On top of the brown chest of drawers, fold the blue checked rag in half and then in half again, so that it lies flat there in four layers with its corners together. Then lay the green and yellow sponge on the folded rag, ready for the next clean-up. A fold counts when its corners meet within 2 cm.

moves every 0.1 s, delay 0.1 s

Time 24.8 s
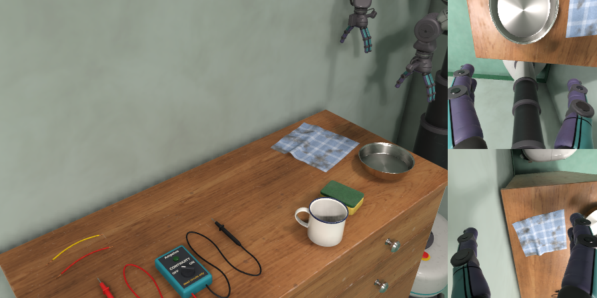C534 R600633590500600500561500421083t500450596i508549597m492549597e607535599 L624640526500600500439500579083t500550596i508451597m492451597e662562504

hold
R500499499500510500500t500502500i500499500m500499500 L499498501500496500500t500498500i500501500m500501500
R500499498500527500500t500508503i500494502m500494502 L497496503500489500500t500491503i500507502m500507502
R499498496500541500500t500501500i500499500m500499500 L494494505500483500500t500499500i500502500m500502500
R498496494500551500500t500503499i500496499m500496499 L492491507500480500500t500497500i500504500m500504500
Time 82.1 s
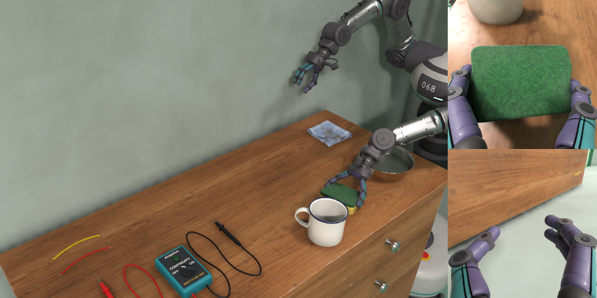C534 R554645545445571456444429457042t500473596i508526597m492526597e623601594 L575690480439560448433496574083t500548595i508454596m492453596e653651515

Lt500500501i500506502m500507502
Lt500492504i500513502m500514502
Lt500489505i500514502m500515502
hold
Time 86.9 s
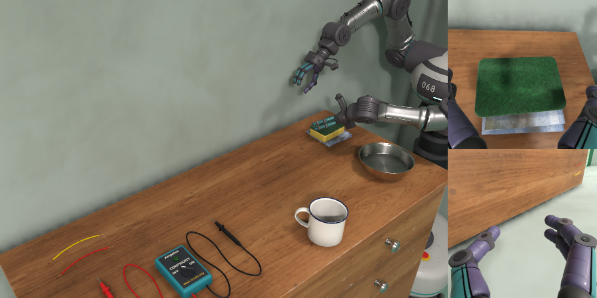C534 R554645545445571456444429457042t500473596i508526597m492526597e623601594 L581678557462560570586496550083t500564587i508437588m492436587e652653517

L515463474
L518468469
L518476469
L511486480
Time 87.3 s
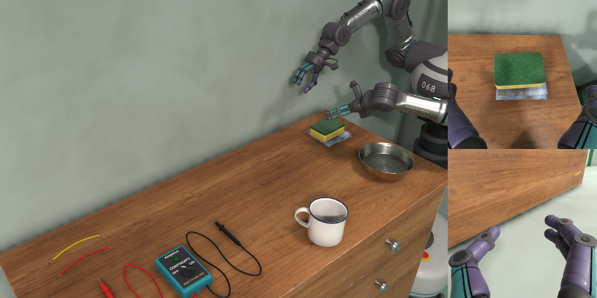C534 R554645545445571456444429457042t500473596i508526597m492526597e623601594 L588664545462560570586496550083t500564587i508437588m492436587e659647507

L504495493
hold
hold
hold
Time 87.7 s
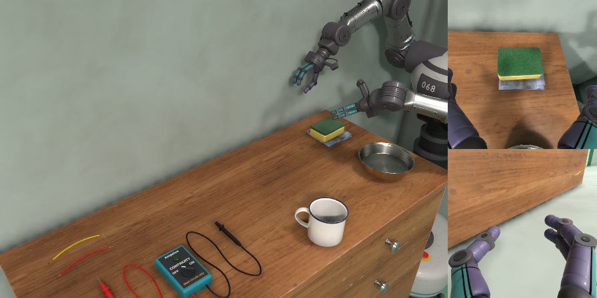C534 R554645545445571456444429457042t500473596i508526597m492526597e623601594 L589663543462560570586496550083t500564587i508437588m492436587e660647505

hold
hold
hold
hold
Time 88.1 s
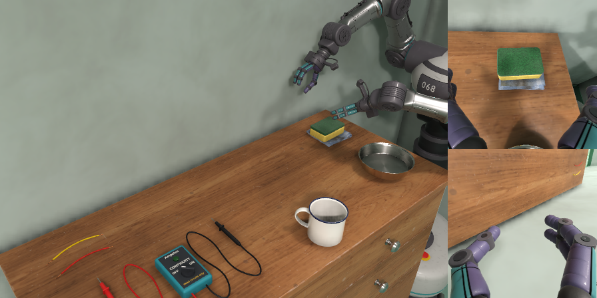C534 R554645545445571456444429457042t500473596i508526597m492526597e623601594 L589663543462560570587496550083t500564587i508437588m492436587e660647506

hold
hold
hold
hold
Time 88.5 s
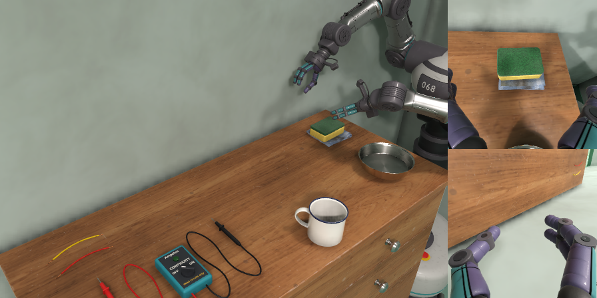C534 R554645545445571456444429457042t500473596i508526597m492526597e623601594 L589663543462560570587496550083t500564587i508437588m492436587e660647506

hold
hold
hold
hold
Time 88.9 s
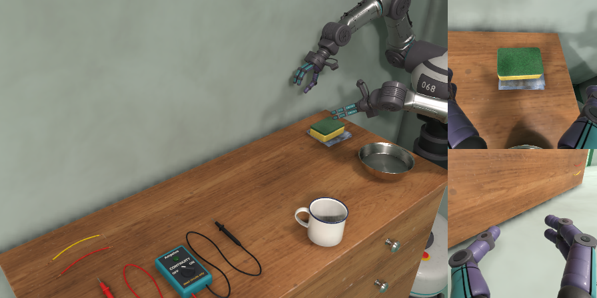C534 R554645545445571456444429457042t500473596i508526597m492526597e623601594 L589663543462560570587496550083t500564587i508437588m492436587e660647506

done
